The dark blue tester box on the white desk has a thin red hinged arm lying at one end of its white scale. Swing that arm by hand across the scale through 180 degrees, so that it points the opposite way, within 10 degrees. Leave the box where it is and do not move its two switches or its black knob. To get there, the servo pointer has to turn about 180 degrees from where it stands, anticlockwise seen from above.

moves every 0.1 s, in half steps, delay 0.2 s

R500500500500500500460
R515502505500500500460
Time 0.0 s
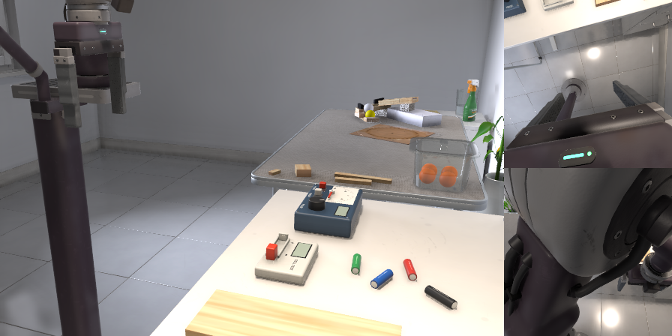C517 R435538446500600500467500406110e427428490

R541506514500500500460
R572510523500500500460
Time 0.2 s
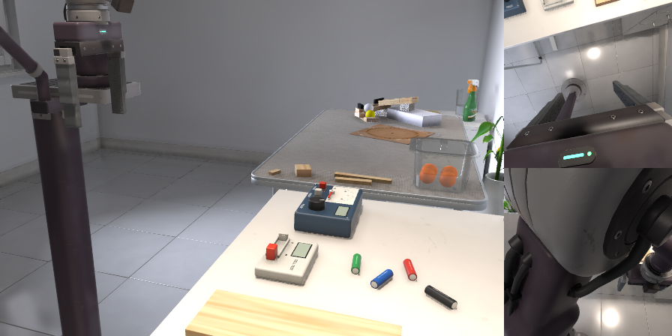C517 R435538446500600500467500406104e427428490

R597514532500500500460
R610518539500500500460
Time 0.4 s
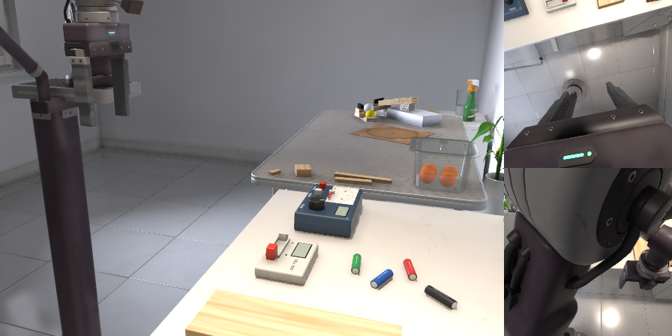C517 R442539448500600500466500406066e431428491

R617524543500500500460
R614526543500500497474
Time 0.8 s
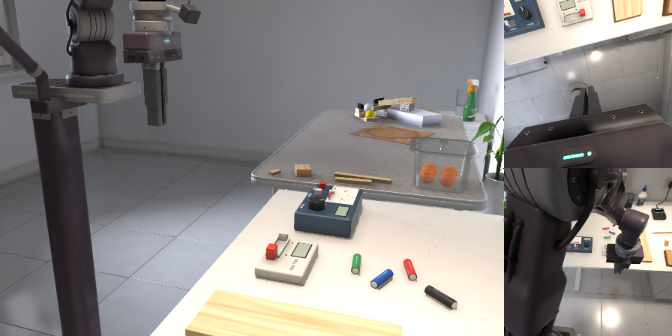C517 R463543456499600500466499406000e443432494

R614532543
R611534540
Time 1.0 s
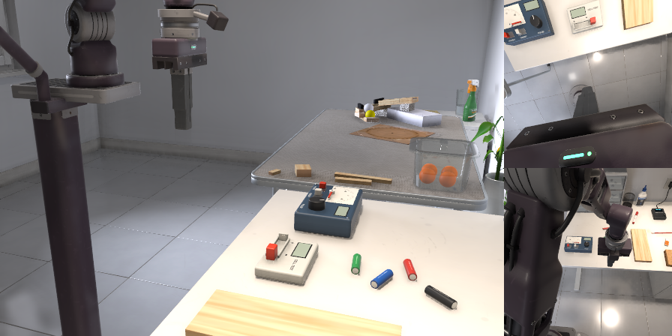C517 R474546460500600500466500406000e450435496

R611538538
R611540538
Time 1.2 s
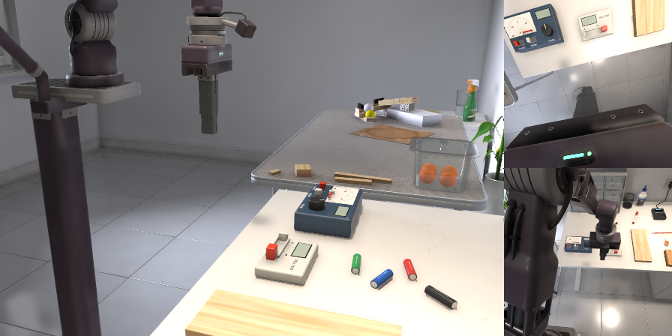C517 R485549464500600500466500406000e456438498

R608542538
R607544536
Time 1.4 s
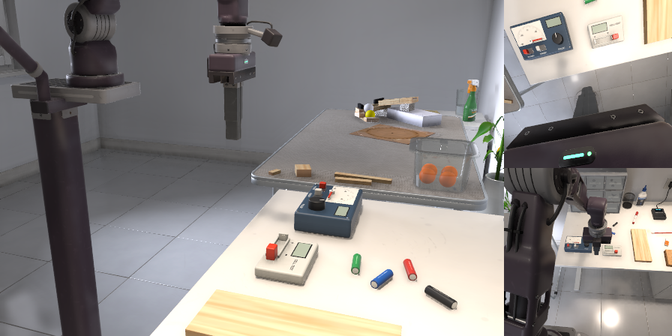C517 R495553468499600500466500406000e463444499

R607546536
R605550538
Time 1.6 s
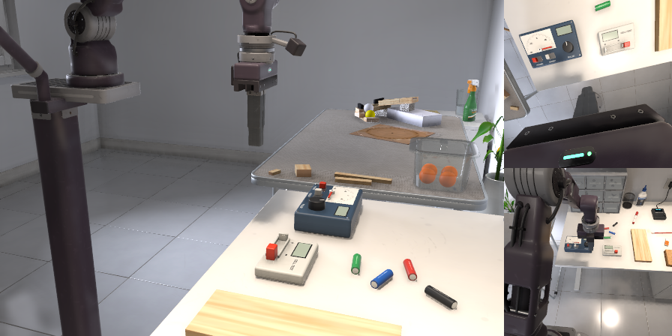C517 R506557472499600500466500406000e470450501

R602552537
R593556533
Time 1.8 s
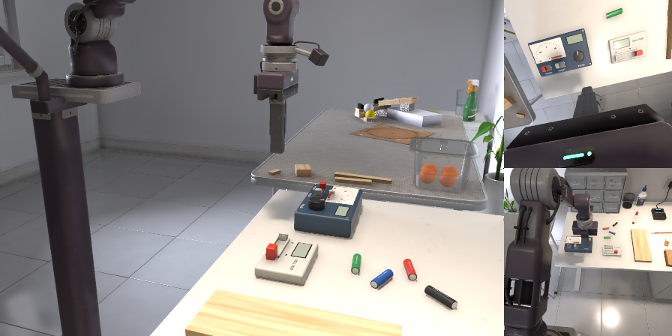C517 R516562475499600500466500406000e476457503

R579558527
R558552520
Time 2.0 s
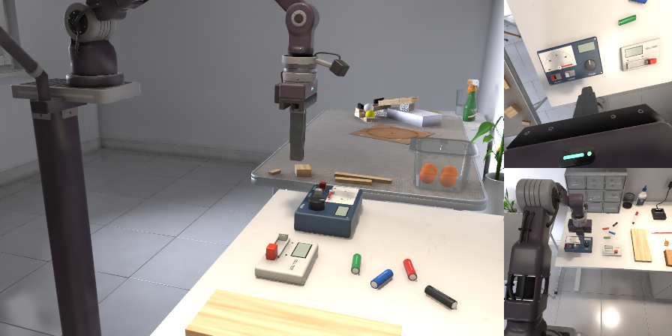C517 R525567479499600500466500406000e481465505

R542544512
R525530506
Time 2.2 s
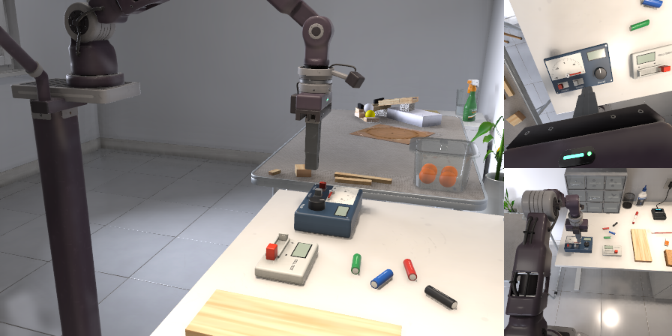C517 R531573481499600500466500406000e485473506

hold
hold
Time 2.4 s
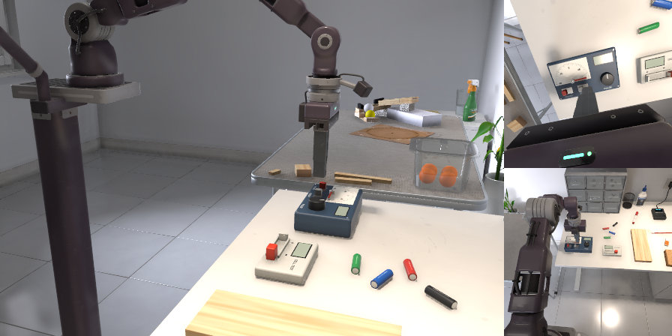C517 R534576482500600500466500406000e486478506

R501500499500502500500
hold
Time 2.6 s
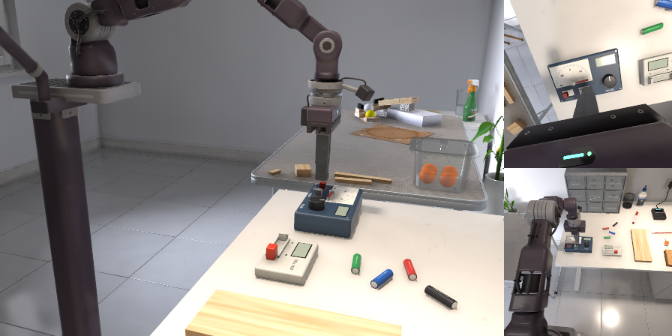C517 R534577482500600500466500406000e486478506

hold
hold
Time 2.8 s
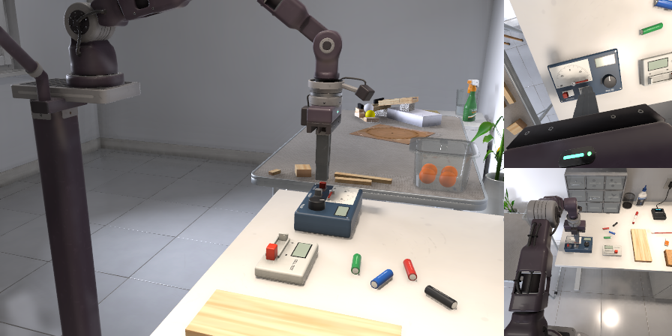C517 R535577482500600500466500406000e486478506

R496514496500498500500
R493528493
R494536494
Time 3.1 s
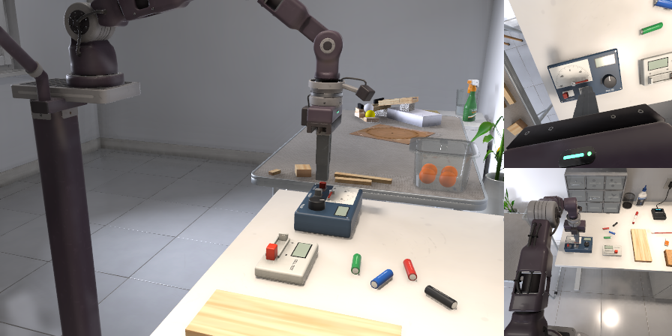C517 R535577482500600500466500406000e486479506

R497536497
R500530497
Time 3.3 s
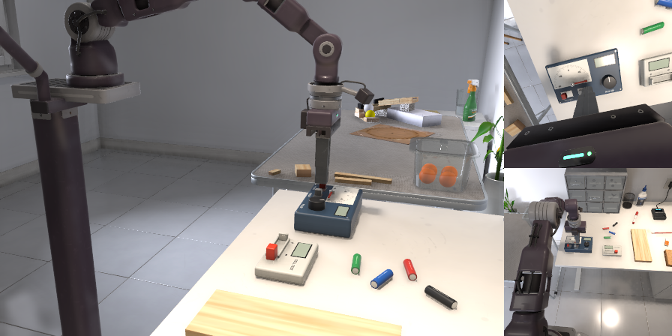C517 R534580481500600500466500406000e487481505

R500524497
R501514499
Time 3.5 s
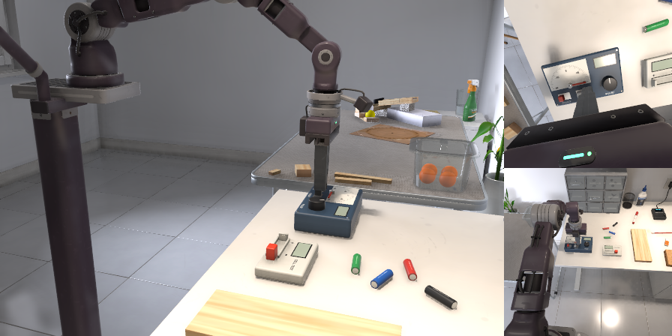C517 R534583481500600500466500406000e487483505

R500510500
R504504499
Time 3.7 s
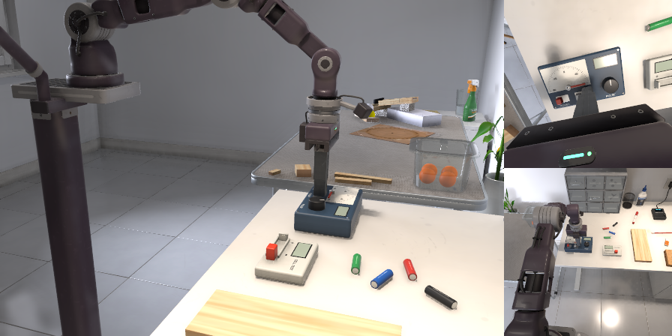C517 R534585481500600500466500406000e487485505

R510500496
R519500493
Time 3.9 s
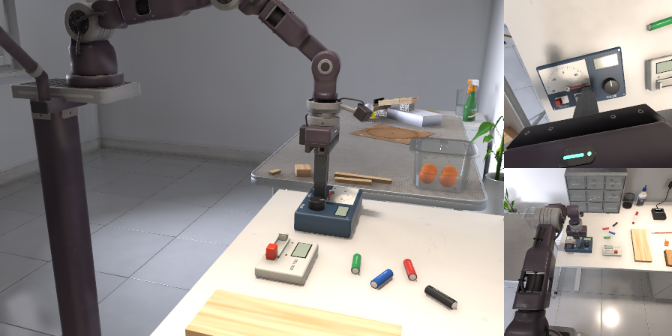C517 R534586481500600500466500406000e488486505

R524500493
R527502496500500497500
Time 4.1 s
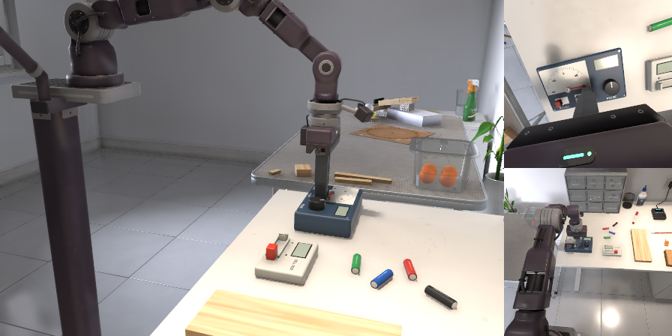C517 R535586480500600500466500406000e488488505

R531500498499500496500
R532500502497500494500
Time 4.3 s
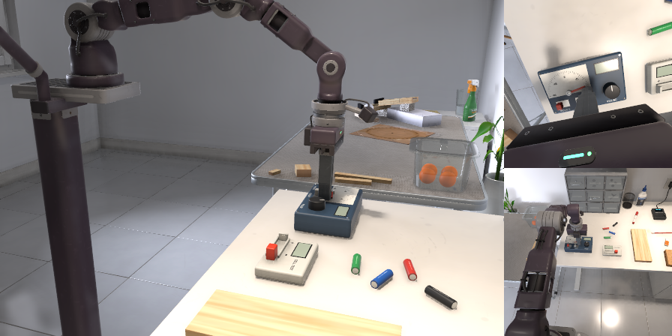C517 R537586480500600500466500406000e488491504

R532500508497500491500
R531500515497500491500
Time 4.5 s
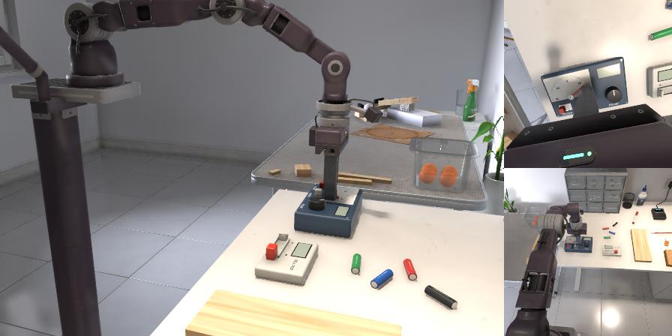C517 R540586480501600499467500406000e489494505

R528500518497500491500
R525500523499500493500
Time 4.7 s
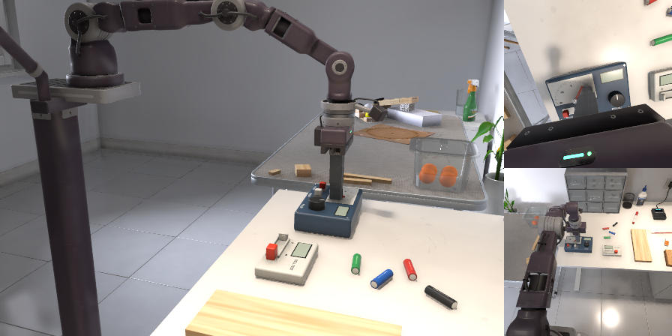C517 R543586481504600499467500406000e489494506

R522500529
R518500530500500497500
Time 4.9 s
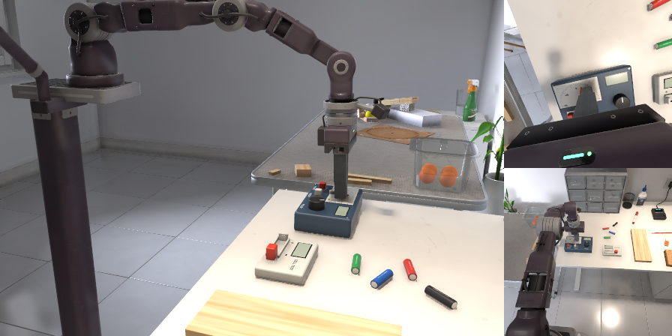C517 R546586483506600498467500406000e490495508

R514500531
R508500534
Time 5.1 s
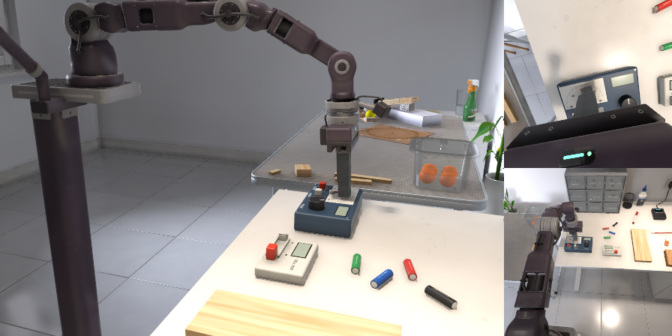C517 R548586485507600498466500406000e490495510

R504498533501500501500
R497498528501500504500
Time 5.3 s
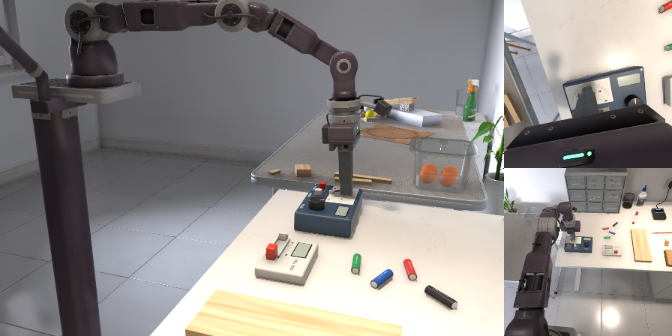C517 R549586488508600498467500406000e490495512

R494500523503500506500
R493502515
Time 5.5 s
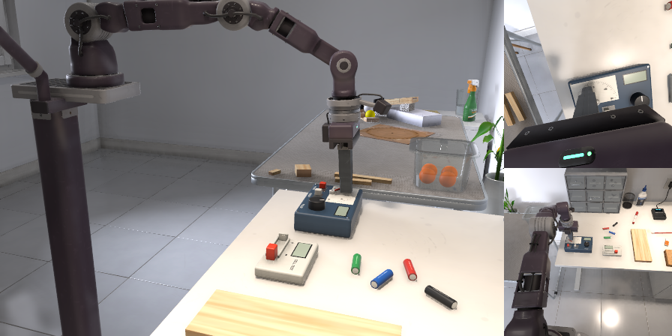C517 R549586492507600498467500406000e491494513

R494502511501500504500
R496500507
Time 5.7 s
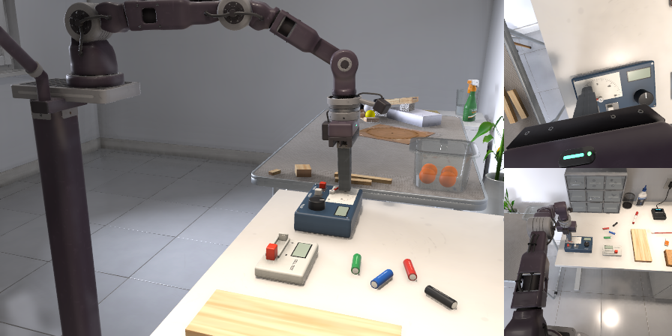C517 R548586494505600499467500406000e491495514

R497500503
hold
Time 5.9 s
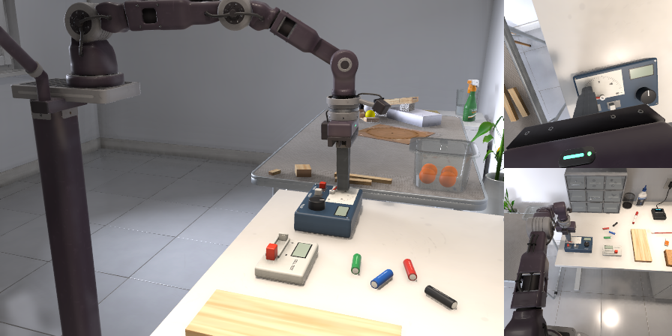C517 R548586494504600499466500406000e491495514

hold
hold
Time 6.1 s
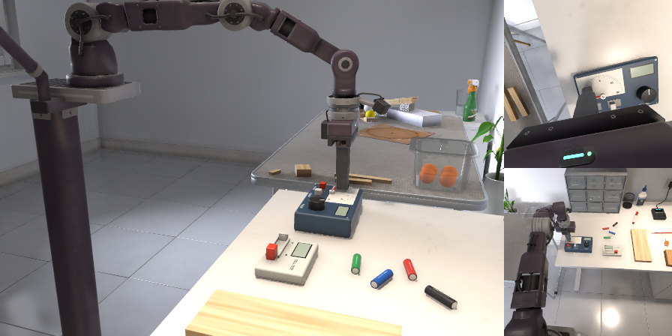C517 R548586495504600499467500406000e491495515

R503492500
R504482499
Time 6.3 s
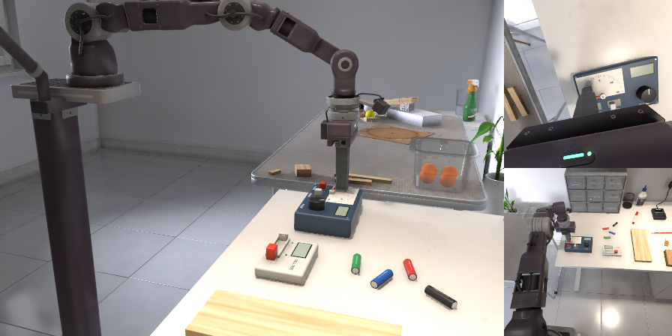C517 R548586495504600499467500406000e491495514

R506460497
R501440499500500500540
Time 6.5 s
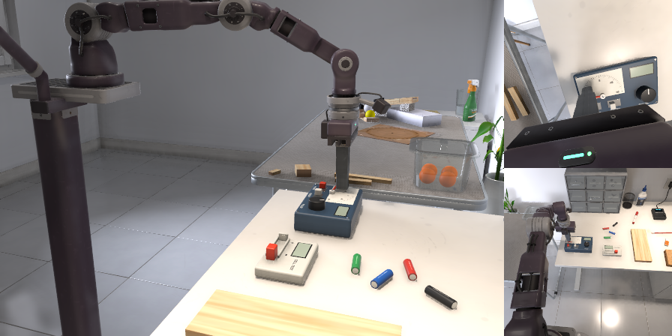C517 R548585495504600499467500406000e491494514

R493416501500500500540
R480404505500500500540
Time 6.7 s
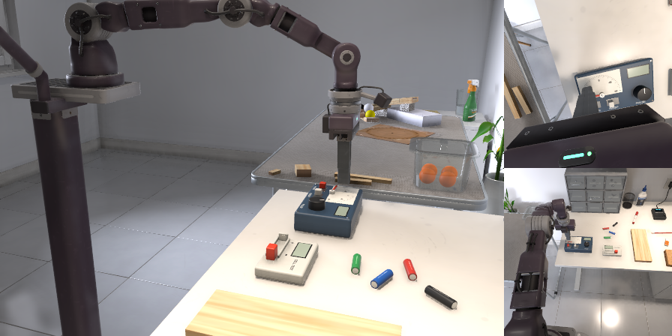C517 R548579494504600499467500406000e491490514

R464404509500500500540
R450412515501500501540
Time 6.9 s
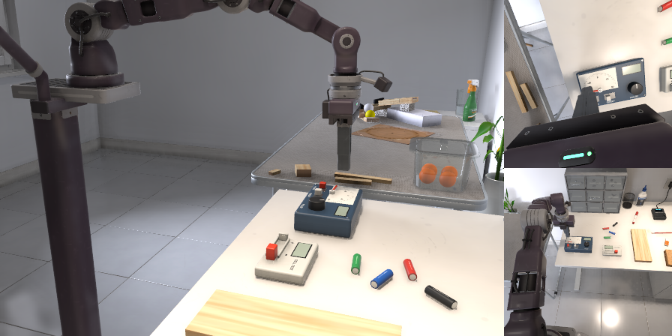C517 R547570495504600499467500406021e489481515

R442430514501500501540
R439446514501500501540
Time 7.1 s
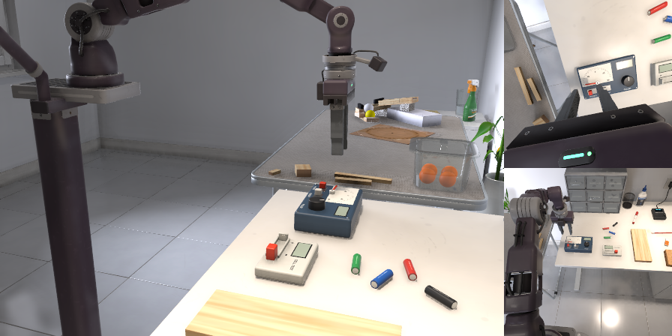C517 R543561496505600499467500406061e486469516

R446466513500500503529
R457482510
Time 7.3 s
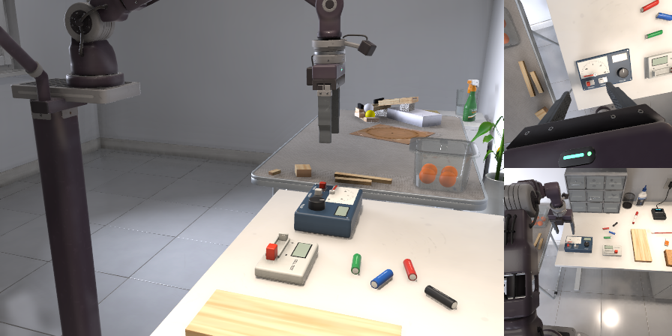C517 R537556497505600499467501406101e481460517

R476492507
hold
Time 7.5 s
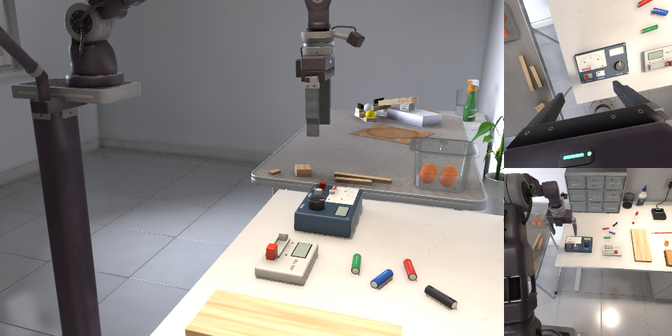C517 R532554498505600499467500406110e479455518

R499500501
hold
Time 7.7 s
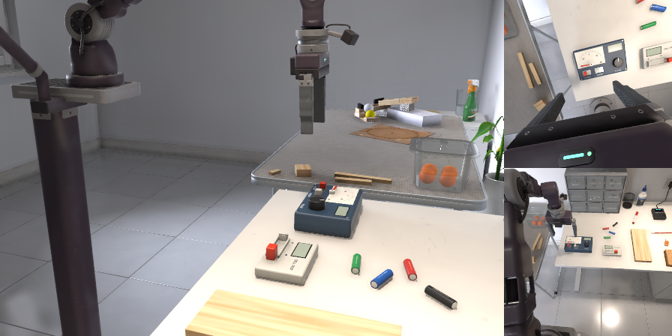C517 R531553499504600499467500406110e478454519

hold
hold
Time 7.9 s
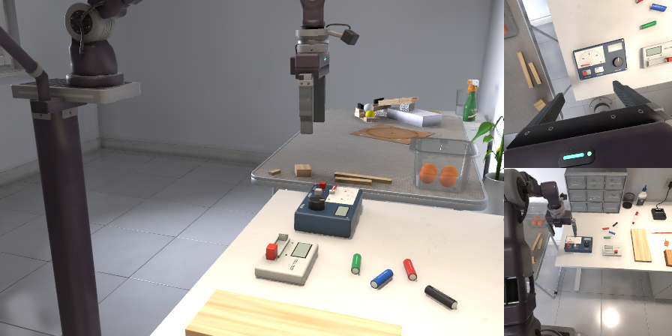C517 R531553499504600499467500406110e478455519

hold
hold
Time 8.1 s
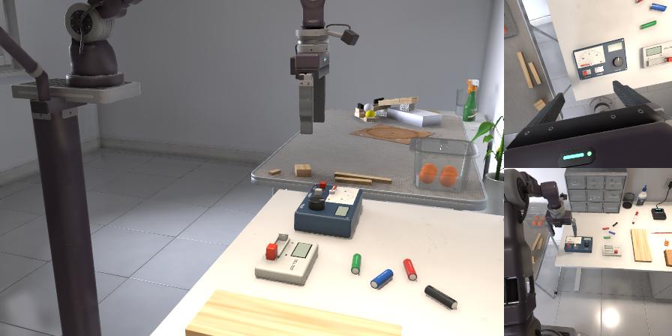C517 R531553499504600499467500406110e478455519

hold
hold
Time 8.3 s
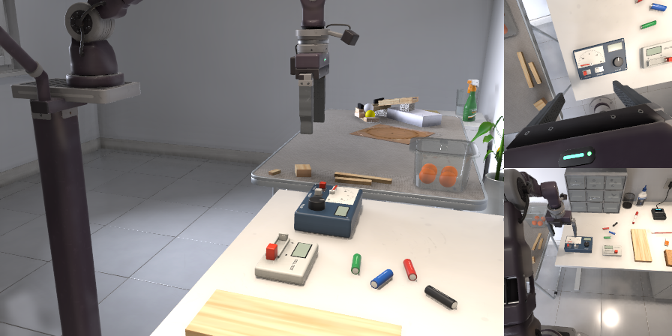C517 R531553499504600499467500406110e478455519

hold
hold
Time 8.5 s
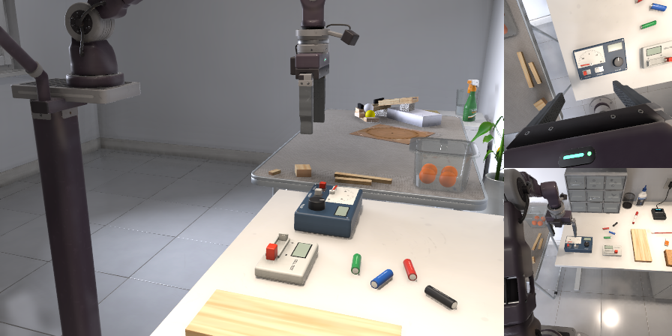C517 R531553499504600499467500406110e478455519

done
